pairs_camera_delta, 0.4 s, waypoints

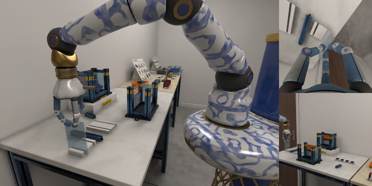R -221 95 473, -1 96 28, -31 27 -91, 8, tips 0 -8 147, 12 8 147, -12 8 147. Base. Camera 355, 1 -96 -28

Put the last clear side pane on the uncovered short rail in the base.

position x=+1 y=-29 z=-9 grip=-8 thumb thumb_x=+0 thumb_y=+11 thumb_z=-6 index index_x=-4 index_y=-9 index_z=-4 middle middle_x=+4 middle_y=-8 middle_z=-3 | base forward=+0 left=+0 turn_left=+0.0
